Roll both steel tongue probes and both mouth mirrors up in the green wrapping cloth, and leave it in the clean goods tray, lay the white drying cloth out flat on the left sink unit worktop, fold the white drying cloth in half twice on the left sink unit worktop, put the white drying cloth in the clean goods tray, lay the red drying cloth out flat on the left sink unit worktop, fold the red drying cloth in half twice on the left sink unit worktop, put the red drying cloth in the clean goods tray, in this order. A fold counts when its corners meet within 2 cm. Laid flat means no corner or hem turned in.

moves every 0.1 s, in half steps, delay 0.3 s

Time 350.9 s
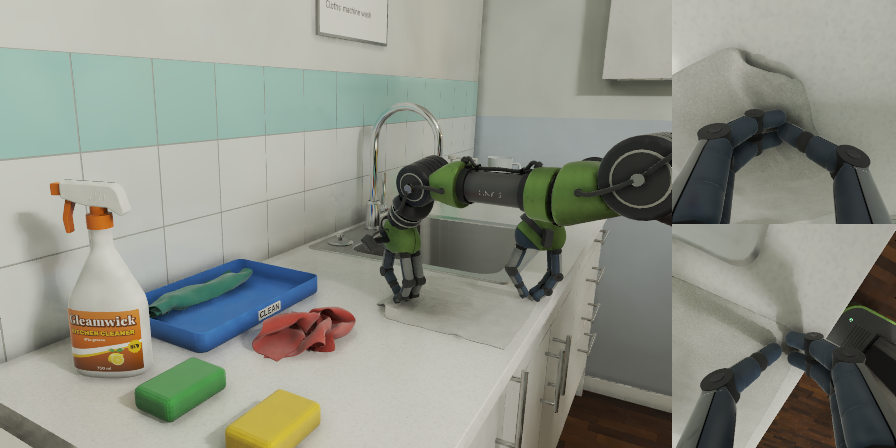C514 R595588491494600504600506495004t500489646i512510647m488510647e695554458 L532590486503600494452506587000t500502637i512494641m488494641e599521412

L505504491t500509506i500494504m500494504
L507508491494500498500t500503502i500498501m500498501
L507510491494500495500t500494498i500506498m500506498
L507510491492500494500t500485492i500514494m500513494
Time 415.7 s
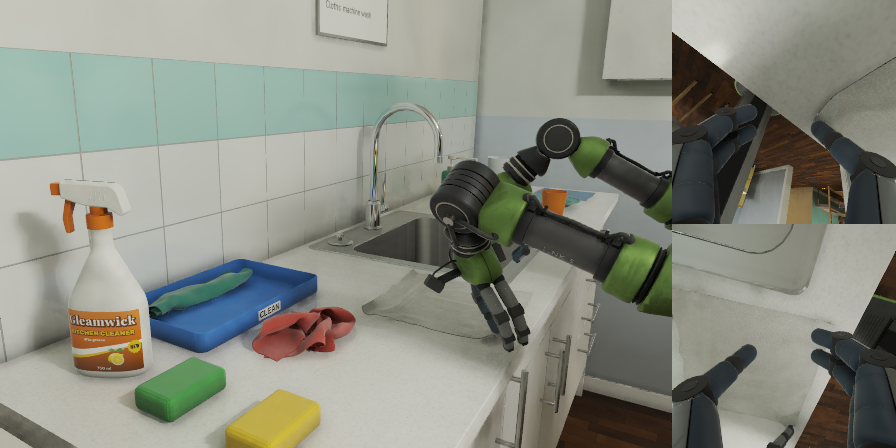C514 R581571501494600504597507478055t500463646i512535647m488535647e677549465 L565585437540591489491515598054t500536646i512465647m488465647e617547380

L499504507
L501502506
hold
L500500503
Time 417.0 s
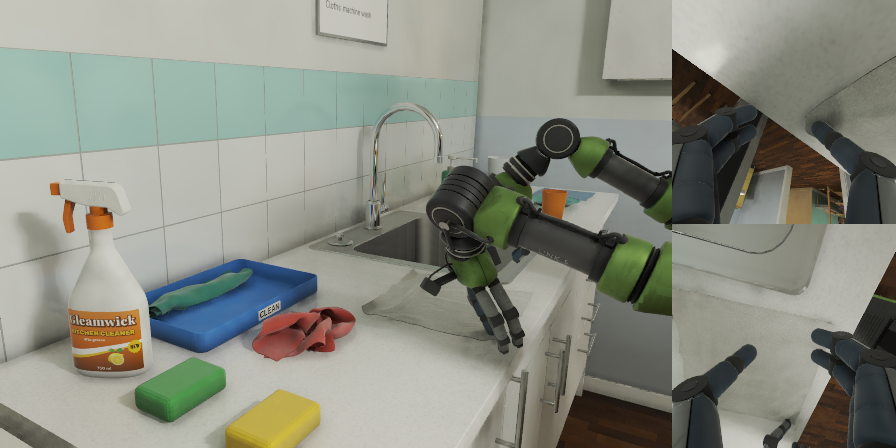C514 R581571501494600504597507478055t500463646i512535647m488535647e677549465 L565587439540591489491515598054t500536646i512465647m488465647e616547381

L498502509
L499502512
L497502510
L498502509
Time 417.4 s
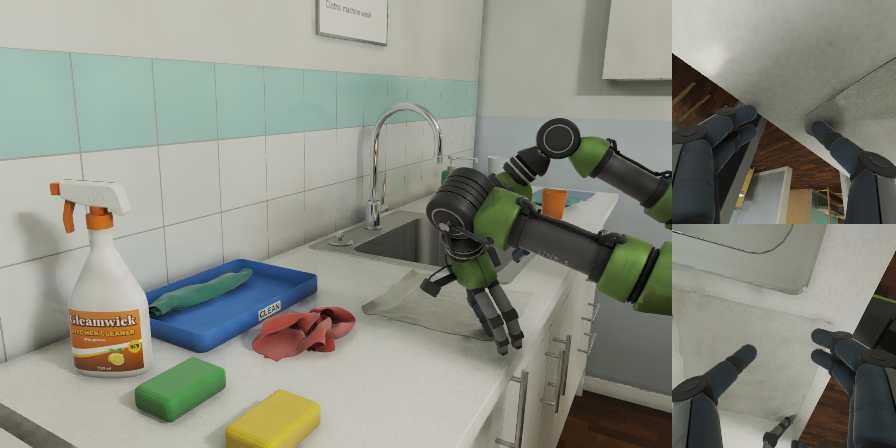C514 R581571501494600504597507478055t500463646i512535647m488535647e677549465 L564587440539591489491516598053t500535645i512465647m488465647e616546382

hold
Lt500504501
hold
Lt500505501
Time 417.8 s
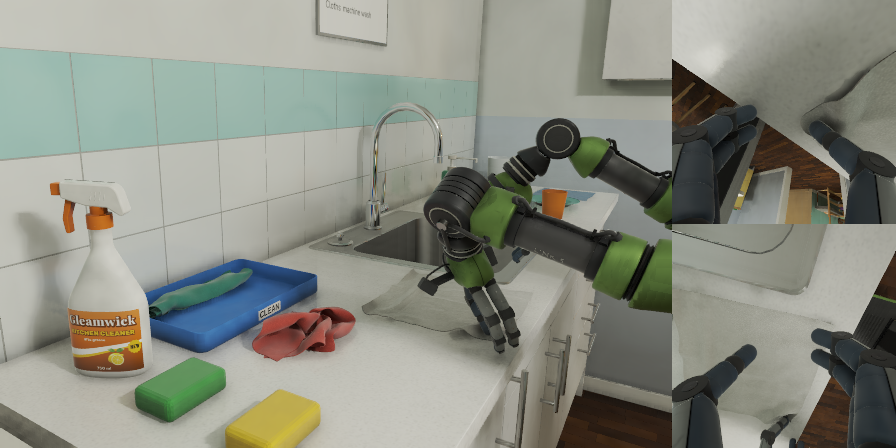C514 R581571501494600504597507478055t500463646i512535647m488535647e677549465 L564587442539591489491516598052t500534645i512465647m488465647e615546383

hold
Lt500505501
R497500495500498497500 L503502500t500506501
R488504486498494496500 L507502498t500506500
R474508475498486493500 L513502493t500506500
R461512462499478492500 L517502488
R450516453499472489500 L522502485
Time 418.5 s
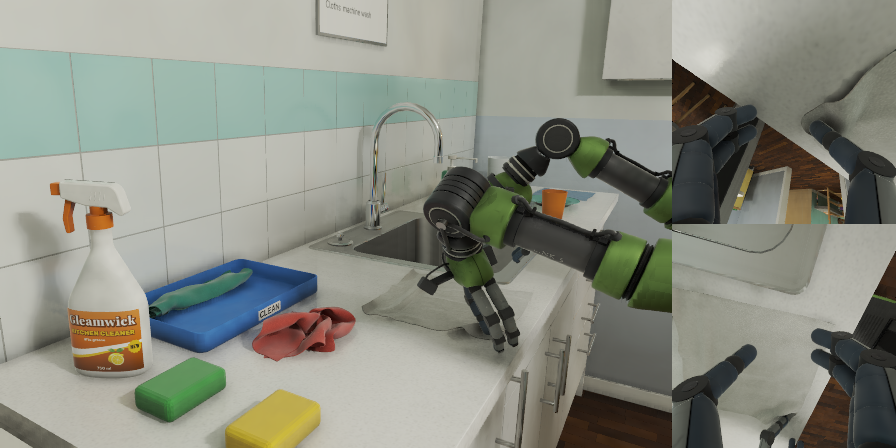C514 R580572500495600504597506479055t500463646i512535647m488535647e676548465 L564587442539591489491515598054t500536646i512465647m488465647e615546383

R447518448498470486500 L525502481
R444518445498468486500 L526502483t500500501
R444518445498468486500 L525504481t500498501
R443518447497468488500 L525504481498500499500
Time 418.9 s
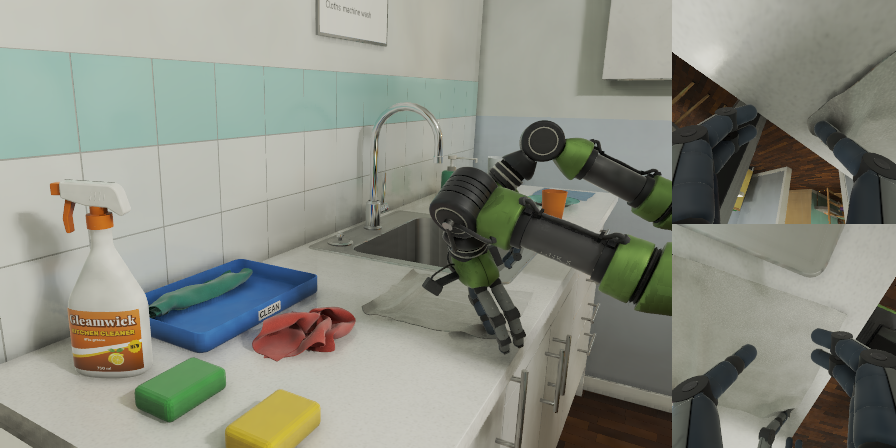C514 R573574494501600503600500492055t500463646i512535647m488535647e669545465 L566587440539592490491515598059t500541645i512465647m488465647e618547381

R443518447497468488500 L526504480t500496500
R450518453499472489500 L528504481
R463520463499478492500 L528504481t500496500
R477524474499486494500 L526502483t500496500
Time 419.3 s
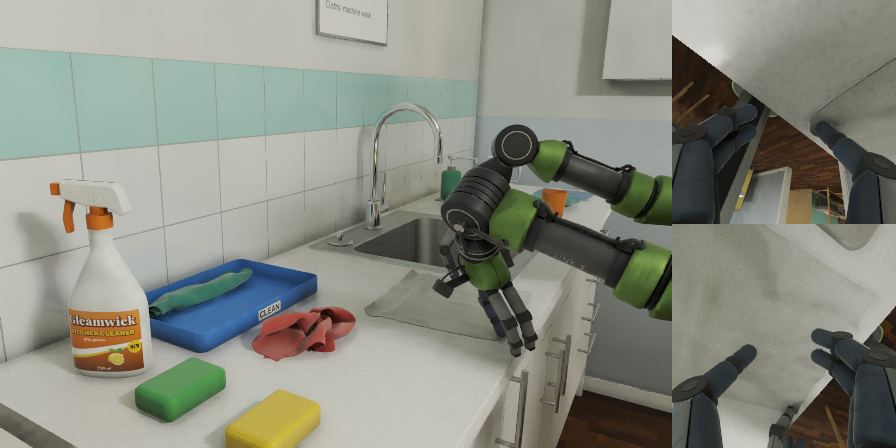C514 R564578485509600502599491510055t500463646i512535647m488535647e658539465 L570587438539592490491515598058t500540646i512465647m488465647e621549379

R490528487 L526502483
R498528493 L524502483
R501524498 L521502486
R503516500 L516502490
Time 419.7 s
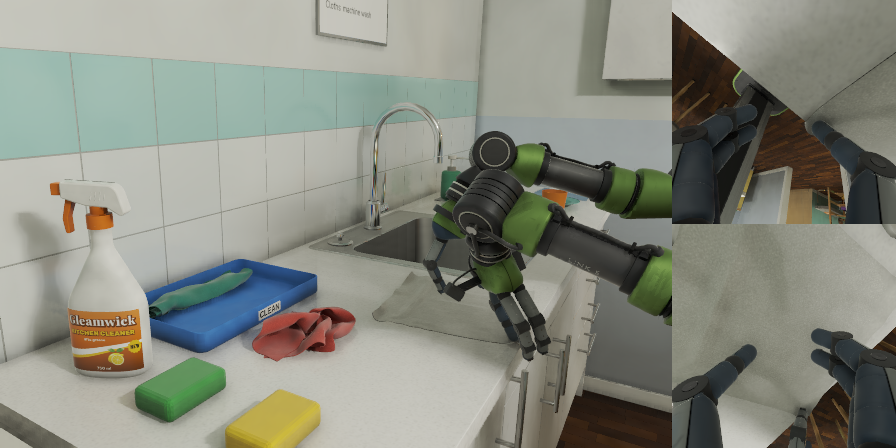C514 R558582481513599503597487520055t500463646i512535647m488535647e653535464 L573587435539592490491515598054t500536646i512465647m488465647e624550376

L511502493
hold
hold
hold
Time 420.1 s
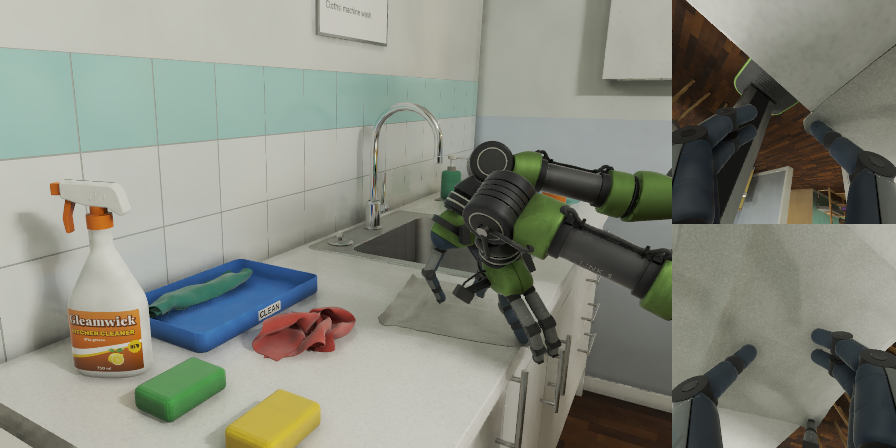C514 R558585480513599503597487520055t500463646i512535647m488535647e653535464 L575587433539592490491515598053t500535646i512465647m488465647e626551375

Lt500501499
hold
Lt500502499
hold
L502500501t500502500
hold
Lt500501501
Lt500502501
hold
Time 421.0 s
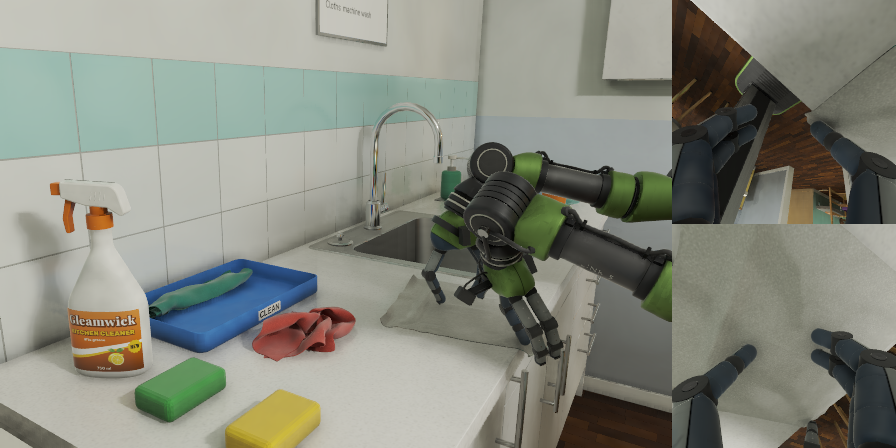C514 R558585480513599503597487520055t500463646i512535647m488535647e653535464 L576588433539591489491516598053t500535645i512465647m488465647e626551375

hold
R498500496 L501498498
R495500491 Lt500503501
R490502484 L500496497
R486504479 L498494499
R485506478 L494496498
R488508480 L492498497
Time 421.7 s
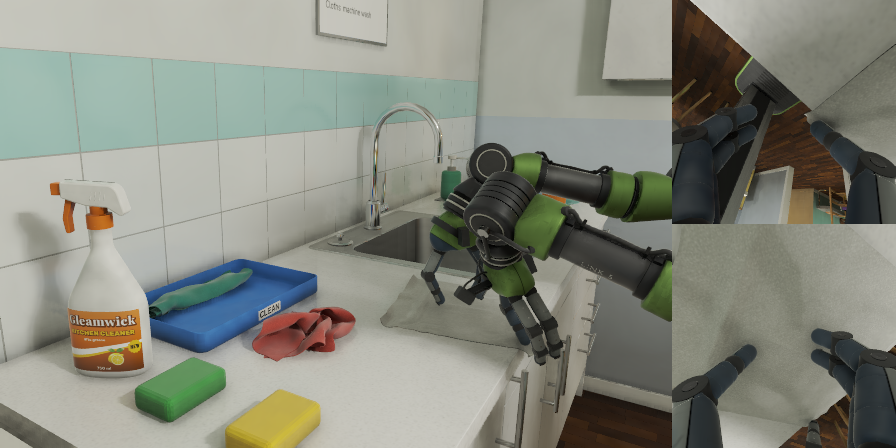C514 R557585479513599503597487520055t500463646i512535647m488535647e652535464 L576588433539591489491516598054t500536646i512465647m488465647e626551375

R493508487 L491498495
R499510494 L491500495
R501508498 L491500495
L494500495
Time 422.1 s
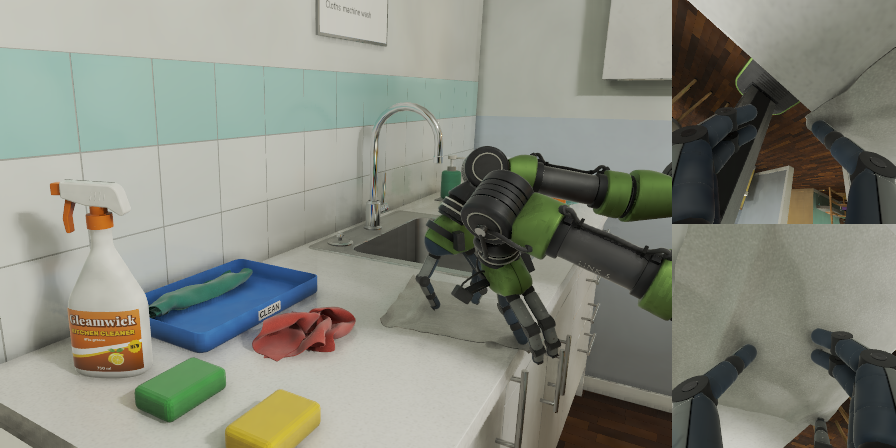C514 R555587476513599503597487520055t500463646i512535647m488535647e650533463 L574587432539591489491515598056t500538646i512465647m488465647e625551375

R502504504 Lt500500499
R501504506 Lt500499499
R499504512
R498504516 Lt500499500
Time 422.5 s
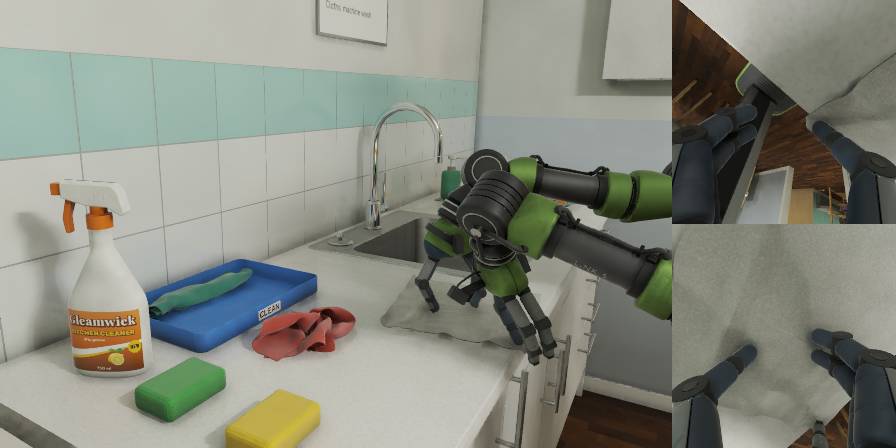C514 R555587476512599503597488520054t500464645i512535647m488535647e650533463 L573587432539591489491515598056t500538646i512465647m488465647e625551375

R498504519
R498504522
R498504522
R498504522
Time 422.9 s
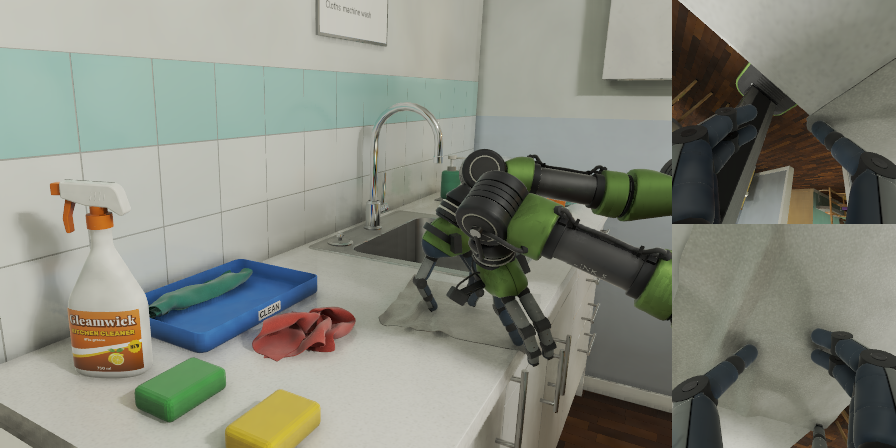C514 R554588478512599503597488521054t500464645i512535647m488535647e649532464 L573587432539591489491516598055t500537645i512465647m488465647e624551375

R498504522
R498504522
R498504522
R497504523 Lt500499500
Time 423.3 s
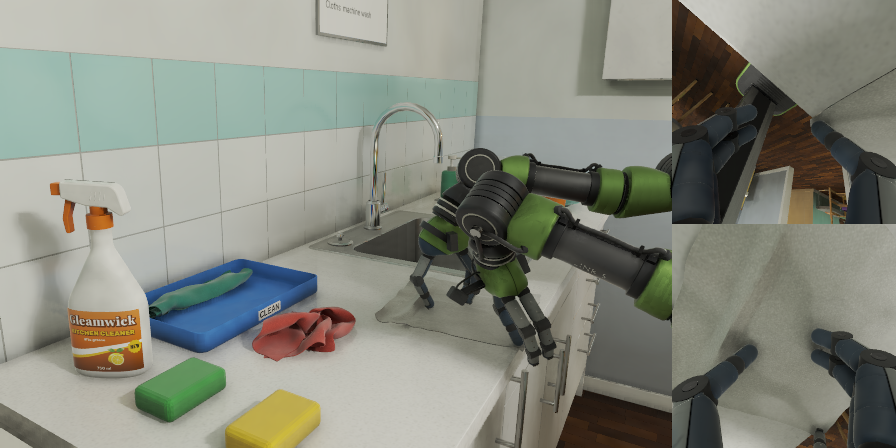C514 R553588481512599503597488521054t500464645i512535647m488535647e648531465 L573587432539591489491516598055t500537645i512465647m488465647e624551375

R497504523t500498501
R498504522
R501504518
R502504514t500497500
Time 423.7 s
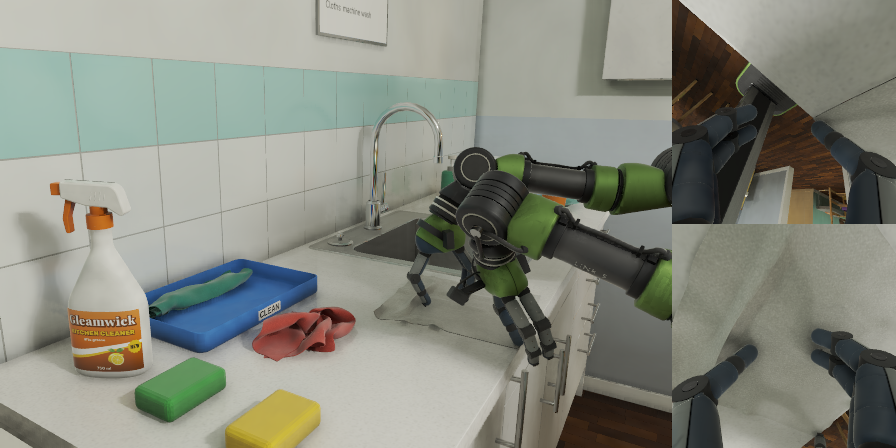C514 R552588484512599503597488521054t500465645i512535647m488535647e647530467 L573587432539591489491516598054t500536645i512465647m488465647e624551375

R503504510
hold
hold
hold
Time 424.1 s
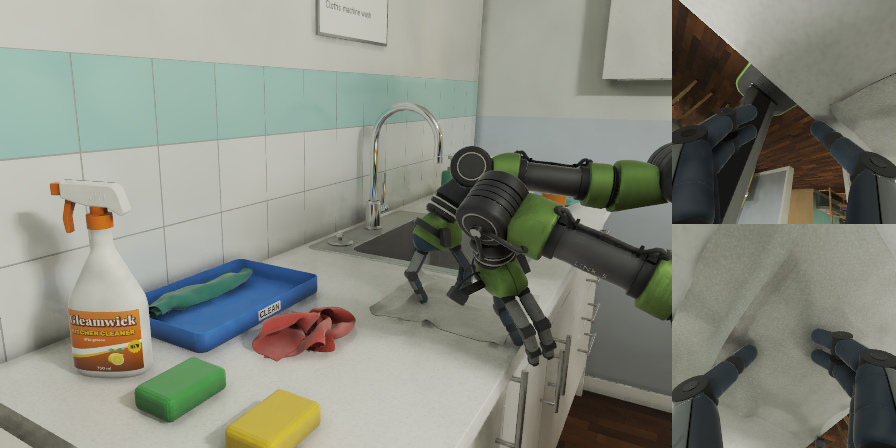C514 R551588487512599502597488520055t500464645i512535647m488535647e646529468 L573587432539591489491516598054t500536645i512465647m488465647e624551375

R503496502 L502490501
R506488502 L502480501
R509476502500502500500t500499501 L502468504502496504500
R518466499499504504500t500499500i500501499m500502499 L502462507504492508500t500502500i500498500m500498500
R537464499500510510500i500501500 L503466512507486513500
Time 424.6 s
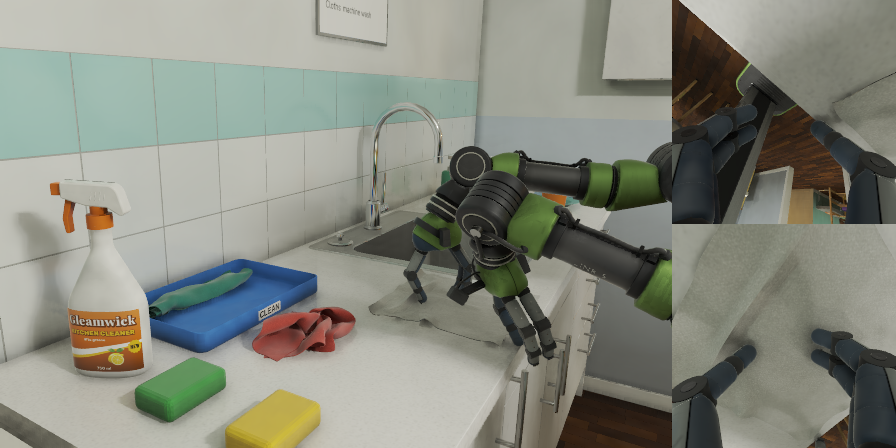C514 R551587487512599503597488520056t500463645i512535647m488535647e646528468 L573587432539591489491516598054t500536645i512465647m488465647e624551376

R557470499500514516500t500499500i500503500m500503500 L502474520511480521500t500504500i500497500m500497500
R577478500499520520500t500499500 L500482526513474526500
R591484501500524523500t500497500i500504500m500504500 L500488528515470530500t500504500i500496500m500496500
R600488500500526526500 L499490530516468531500m500497500
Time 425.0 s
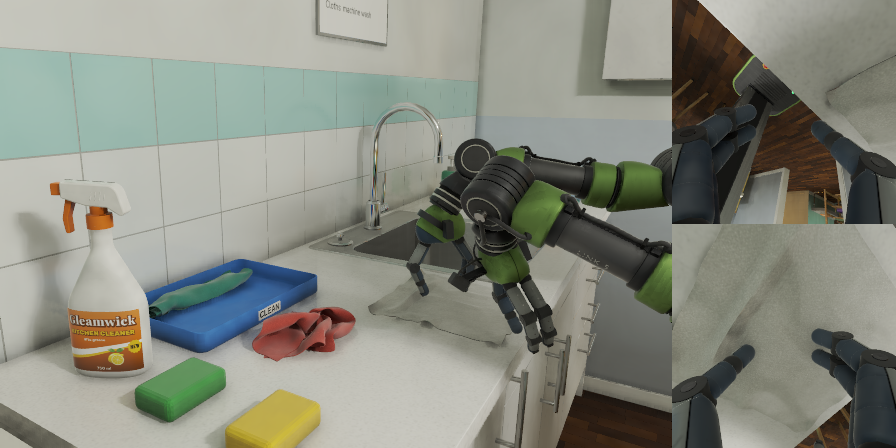C514 R554583487509600502598491517058t500461646i512536647m488536646e652534467 L572582433535593493485513598057t500537645i512464647m488464647e627551375

R601488498500526526500t500496500i500504500m500504500 L499492530516468531500t500503500i500496500m500496500
R602488497500526526500m500503500 L499492530516468531500
R601488498500526526500t500496500i500504500m500504500 L499492530516468531500t500503500i500496500m500496500
R599490497500526526500 L501492531515468532500
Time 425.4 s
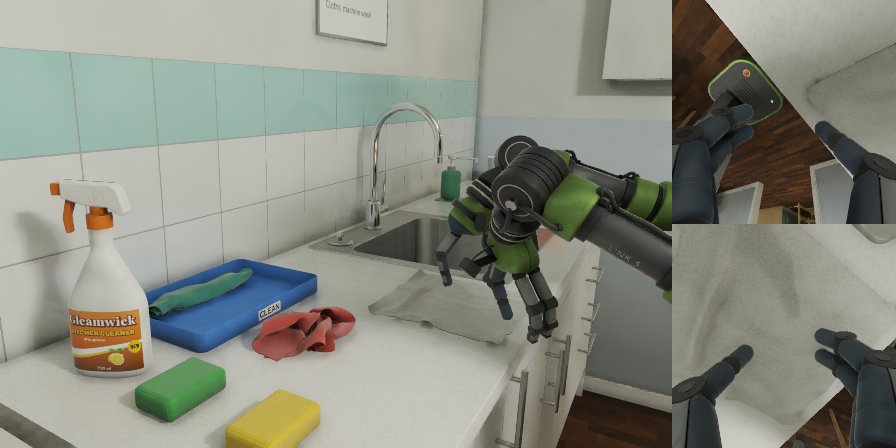C514 R568580487496600502600504504064t500459646i512539647m488540647e672547463 L572580438520598506468501595064t500541645i512460647m488460647e634554371

R597492497500526526500t500497500i500504500m500503500 L502492530515470532500t500504500i500496500m500496500
R587500497500522523500 L502496527515472530500i500498500
R572510499499516517500i500502500 L503502522515476527500t500502500
R552522498499510512500 L507518513511482519500
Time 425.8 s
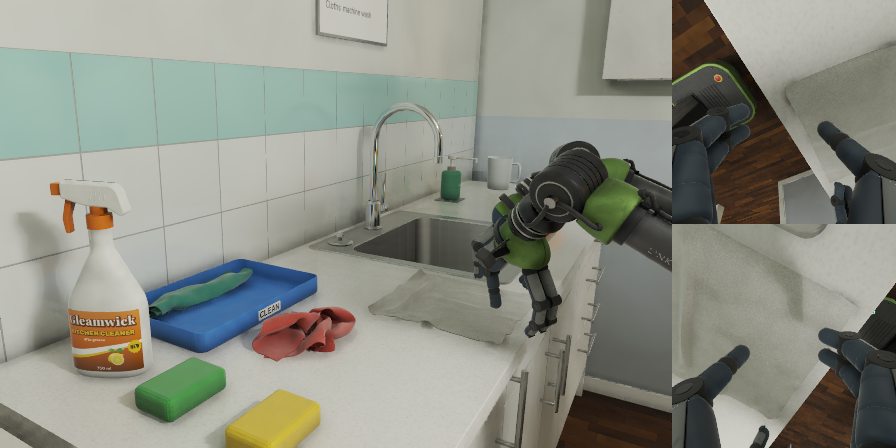C514 R583578486481598504598519490071t500455646i512543647m488543647e693554457 L571579444501599516453486587070t500544645i512457647m488457647e642555366

R535532497 L512532504507488513500
R522534495500502503500 L511536499
R512528494 L511534496
R509518495
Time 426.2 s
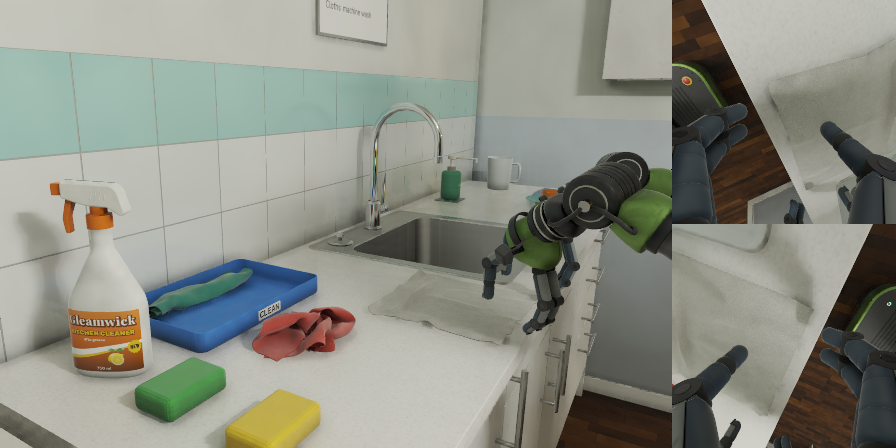C514 R594580486472596505594528481074t500454646i512545647m488545647e706555453 L571580447485596523445473579074t500546645i512455647m488455647e648556361

L505510497
hold
R501500498
L501500498
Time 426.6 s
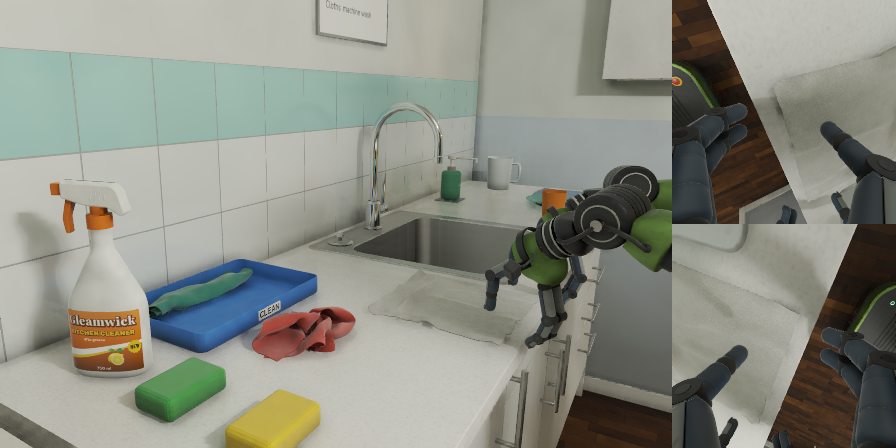C514 R596585485472596506594529481074t500454646i512545647m488545647e709556452 L572585447483596523444471577074t500546645i512455647m488455647e650556359

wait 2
R504502501t500503500i500496500m500497500 L499502494
R509508505t500505500m500496500 L496506489498502499500
R514514511500500497500t500503500i500497500m500497500 L489514481497504498500
R519518518499498494500t500506500i500496500m500495500 L486518476495504496500
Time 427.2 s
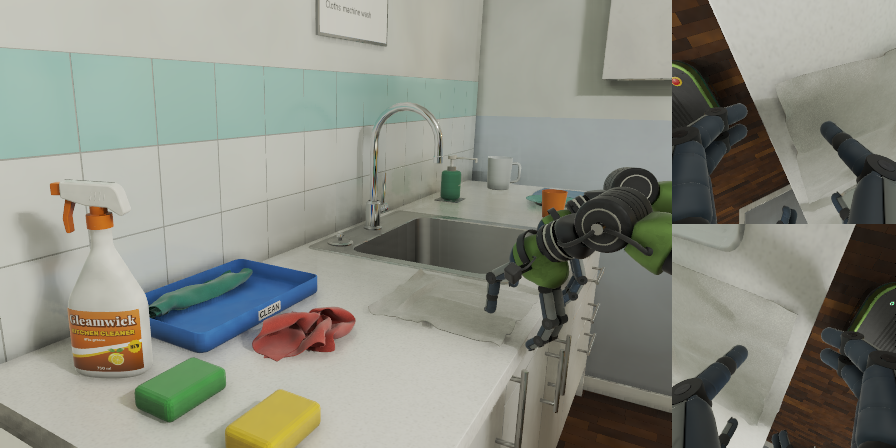C514 R596585485472596506594529481074t500454646i512545647m488545647e709556452 L572585447483596523444471577074t500546645i512455647m488455647e650556359

R519520521499496494500t500500499i500499500m500499500 L484520475494504495500
R518520519t500499500m500501500 L487520477495504496500
R513520513i500501500m500502500 L492520484
R508518506 L497518490498502499500
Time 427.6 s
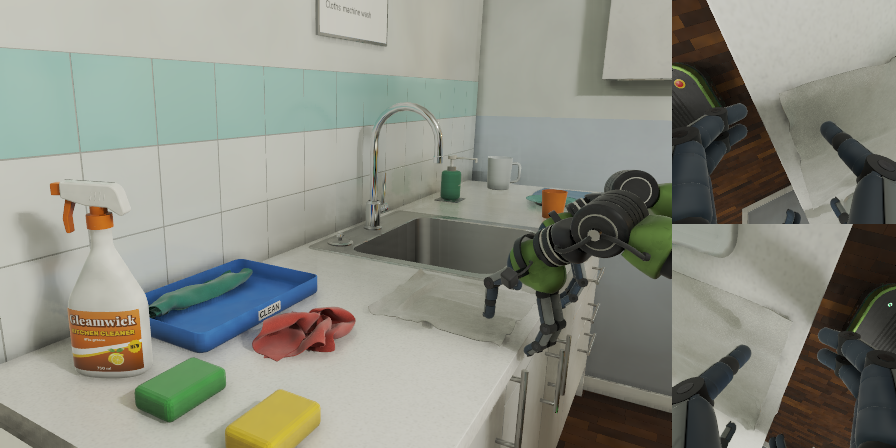C514 R599587487473596505594527481065t500459646i512541647m488540647e710556452 L571588444484596522445473579074t500546645i512455647m488455647e650556359

R504514501500498500500 L499514494
R503510500i500499500 L502510497t500497500i500503500m500504500
R504506498500500503500t500505500i500496500m500497500 L504506498502500501500t500495500i500504500
R504502495501500506500t500503500i500497500 L507504498505500504500t500497500i500503500m500503500
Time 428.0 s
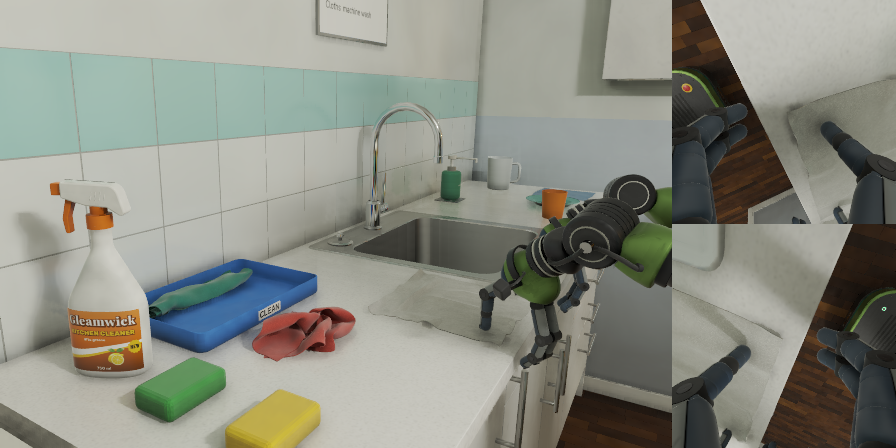C514 R600591489474597505595526482067t500457646i512541647m488542647e711556452 L569591441486597520446475580074t500546645i512455647m488455647e650556359

R506500492502500507500t500505500i500496500m500495500 L510502497506500505500i500501500
R507500491501500508500t500507499i500495499m500495499 L514500496506500505500t500492500i500506500m500506500
R509502492503500510500t500503500i500497500m500497500 L514500496508500506500t500497500i500503500m500503500
R509502492501500511500t500504500i500497500m500497500 L511500496508500506500t500495500i500505500m500505500
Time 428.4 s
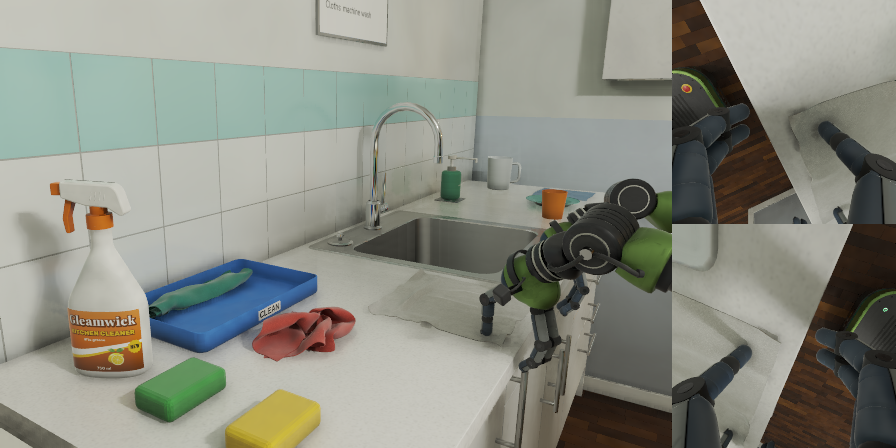C514 R601592489473596505595528483063t500459646i512539647m488540647e712555451 L569592441485597522446474580068t500543645i512458647m488458647e652555358

R508502493501500511500t500511498i500491499m500491499 L511502496509500507500t500495500i500505500m500505500
R509500492503500512500t500505500i500495500m500495500 L511500496509500507500i500505500m500505500
R508500493503500512500t500505500i500495500m500495500 L511500496511500509500t500495500i500505500m500505500
R507500491503500512500t500503500i500497500m500498500 L512500497512500507500t500495500i500505500m500505500
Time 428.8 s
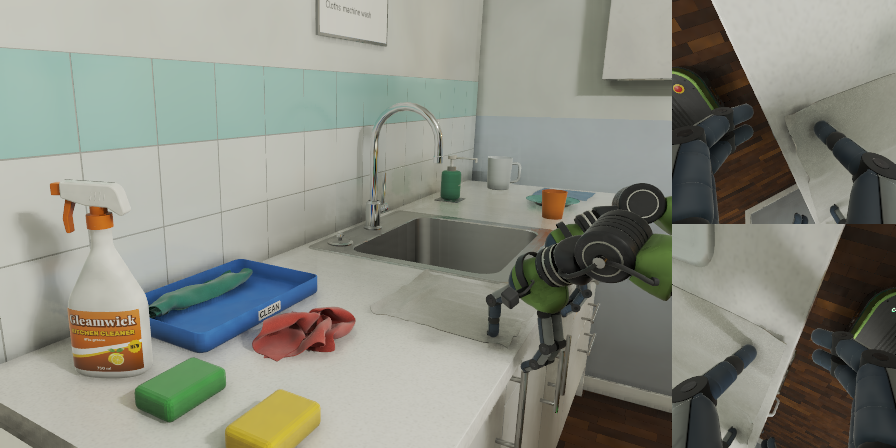C514 R602592488468594506593533483054t500464645i512535647m488535646e716555450 L571592441482595526447469579060t500539645i512462647m488462647e655555355

R506500492502500514500t500512498i500491499m500491499 L512500497512500507500t500495500i500505500m500505500
R506500492502500514500t500504500i500496500m500496500 L512500497512500507500t500495500i500505500m500505500
R506500492503500515500t500503501i500496501m500496501 L512500497514500508500t500495500i500505500m500505500
R507500491502500517500t500502501i500497501m500497501 L510500497514500511500t500495500i500505500m500506500
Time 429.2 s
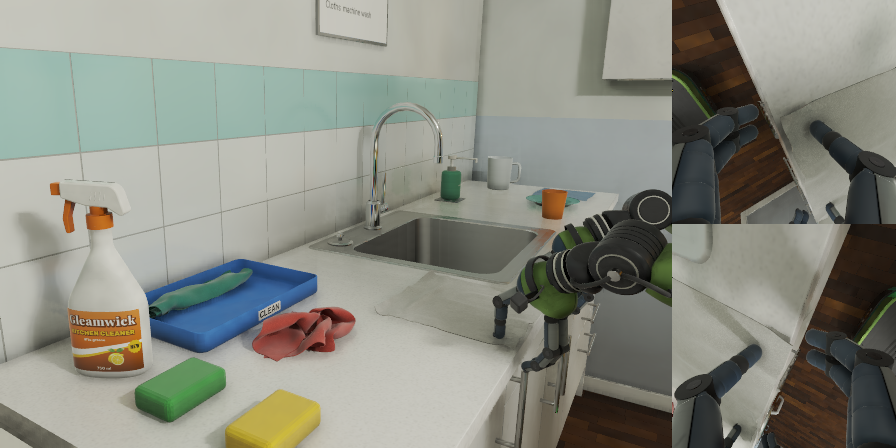C514 R602592487461592507590539484042t500470645i512529646m488530646e721555448 L573592441478592531449462577049t500533646i512468647m488467647e659555352

R507500491504500518500i500496501m500496501 L510500497516500512500t500495500i500505500m500506500
R506500492504500518500t500505500i500495500m500495500 L510498497516500512500t500491500i500509500m500509500
R506498492504500521500t500505500i500494500m500495500 L511498496518500512500t500495500i500505500m500506500
R506498492504500521500m500494500 L511498496520500513500t500495500i500505500m500506500
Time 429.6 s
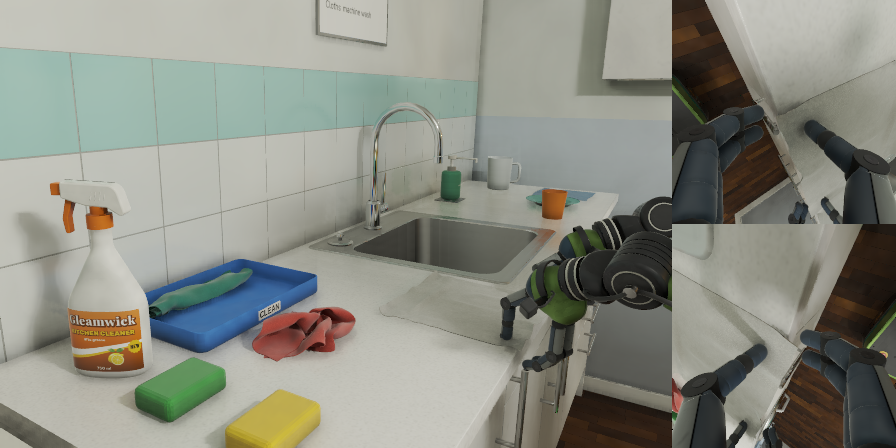C514 R603592485453588508587547484031t500475645i512523647m488524647e725554446 L574592440474589538451454574037t500528646i512473647m488473647e662554348

Rt500502499i500497499m500497499 Lt500497499i500502499m500503499
R504500498501500508500t500508497i500493498m500493498 L505500497508498506500t500491497i500507498m500506498
Rt500502499i500498499m500498499 Lt500497500i500503500m500502500
Rt500506499i500495499m500495499 Lt500496499i500503499m500504499
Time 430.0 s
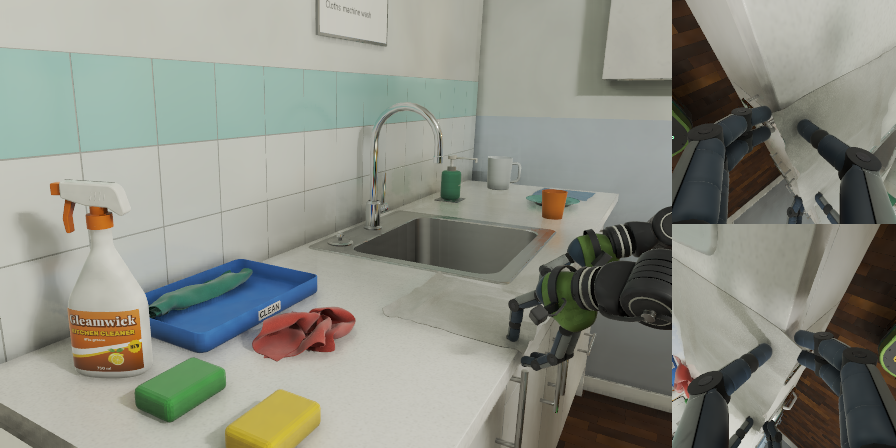C514 R603592484444582510581557486020t500480645i512517647m488518647e730553444 L576592440468582547455443569024t500521646i512480647m488481647e667553345

Rt500508498i500494498m500494498 Lt500501502i500500501m500500501
Rt500498501i500501501m500501501 Lt500497499i500503499m500503499
Rt500496502i500504501m500504501 L501498498t500499500i500500501m500501500
Rt500494503i500506502m500505502 L500494500t500501501m500499501
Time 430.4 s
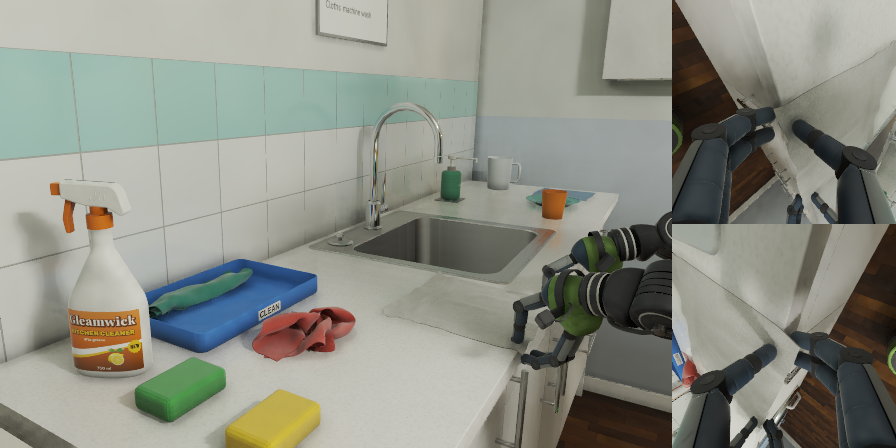C514 R604592484442581510580559486012t500485644i512513645m488514645e730553444 L576592440466581549455441567015t500517645i512484646m488484646e667553344

R501500498t500495502 L499492502495500496500t500509501i500493501m500492501
L496492502487500490500t500510501
L492496501482500488500t500509500i500492500m500492500
Rt500500501 L489500501480500487500t500506500i500493500m500493500
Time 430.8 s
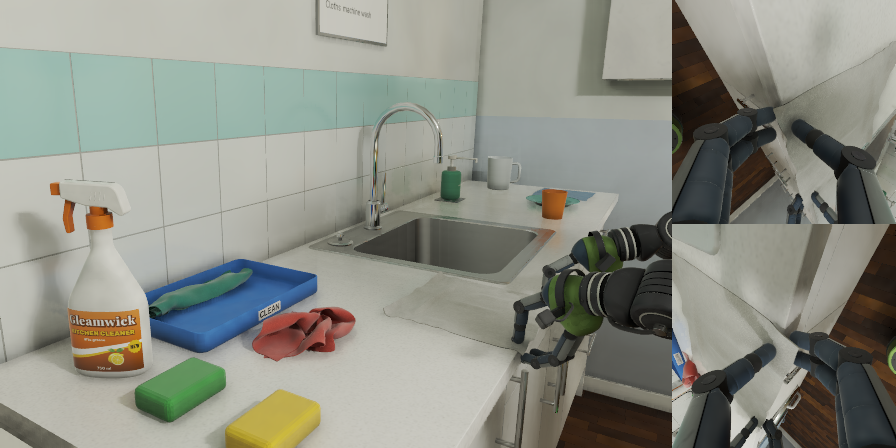C514 R604592484442581510580559486016t500482646i512515646m488516646e730553444 L576592440467581548455441567015t500517645i512484646m488485646e667553345

Rt500502500 L490502500485500490500
L494504498
Rt500502499 L498506499
Rt500502499 L501506498
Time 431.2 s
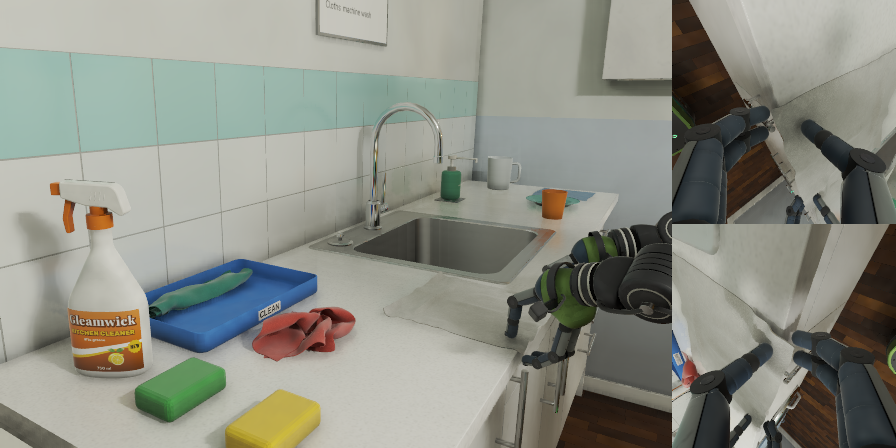C514 R604592484442581510580559486019t500480646i512516647m488516646e730553444 L575592440472587541452450572034t500527646i512475647m488476647e663554348

Rt500502499 L501506498
hold
L503502500t500497499i500502499m500502499
Rt500501499 L503500500t500494498i500505499m500505499
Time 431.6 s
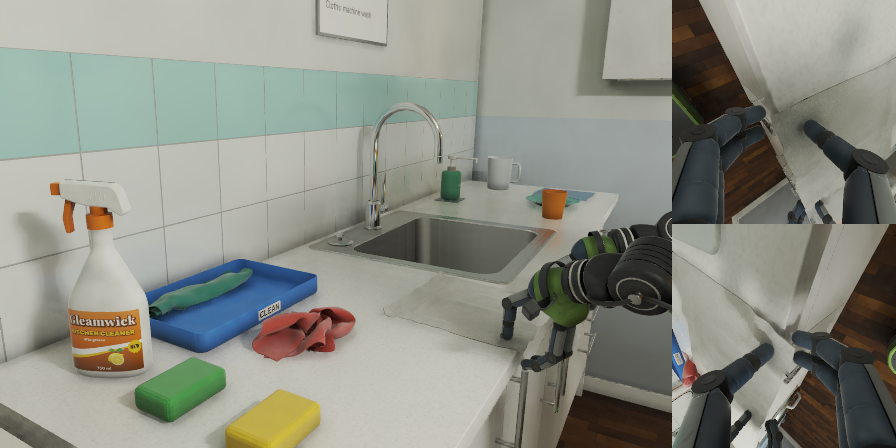C514 R604592484442581510580559486017t500482646i512516647m488516646e730553444 L574593440473588539451453573038t500528646i512474647m488473647e662554349

L506500499504500501500t500499500i500501500m500501500
L507498498506500502500t500492498i500505499m500505499
Rt500501500 L508498496508500503500t500498501i500502501m500502501
L507498498508500506500t500496500i500504500m500504500
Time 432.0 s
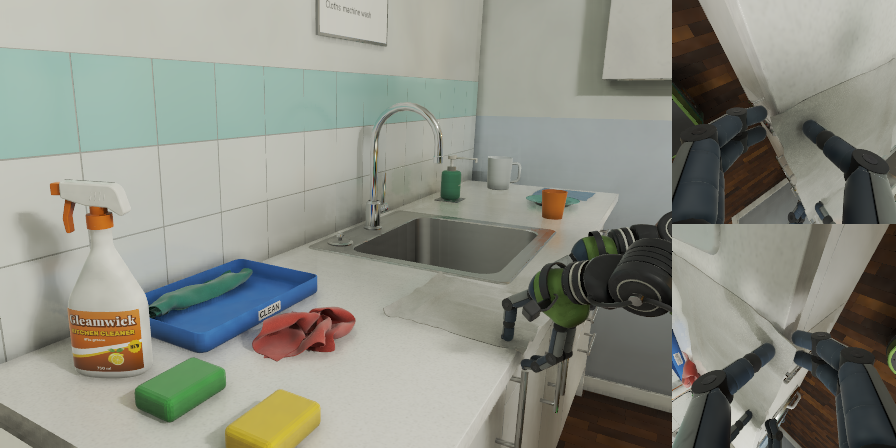C514 R604592484442581510580559486017t500483645i512516647m488516646e730553444 L574593440473588539451453573033t500526645i512476646m488476646e662554348

L508500499511500509500t500497501i500503501m500503501
L508500499514500511500t500496500i500505500m500505500
L507500498514500511500t500496500
Lt500499500i500501500m500501500
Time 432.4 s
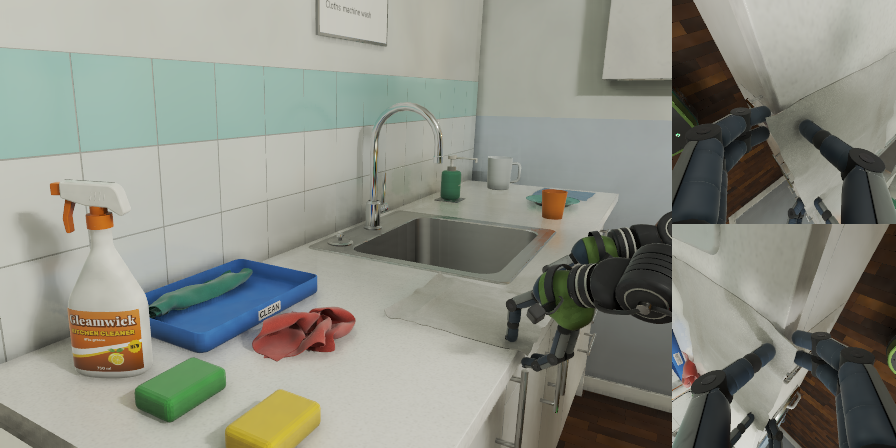C514 R604592484442581510580559486016t500483645i512516647m488516646e730553444 L575592440471585543452448571027t500523645i512479646m488479646e665553347

Rt500500501 Lt500493498i500505498m500505498
Lt500497500i500501500m500501500
Lt500496499i500503499m500503499
Lt500493498i500505499m500505499
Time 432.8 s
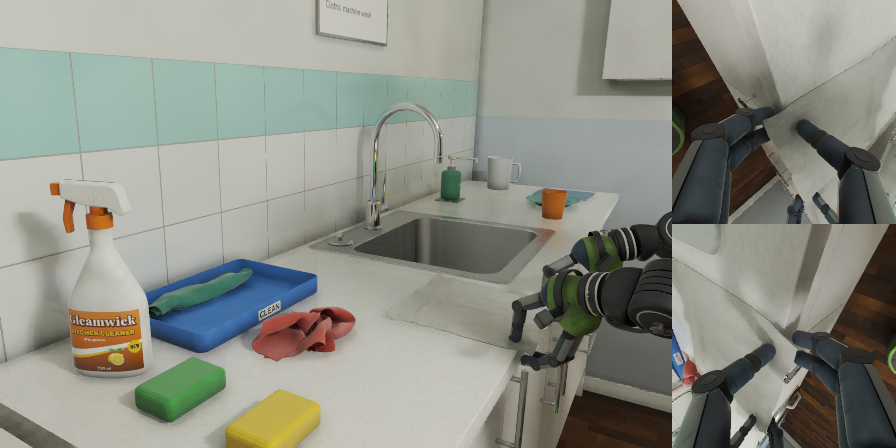C514 R604592484442581510580559486016t500483645i512516647m488516646e730553444 L576592440467581548455441567020t500520645i512483646m488483646e667553345

Lt500490496i500508497m500508497
Lt500492497i500506498m500506498
Lt500496499i500503500m500503500
Lt500501501i500500501m500498502
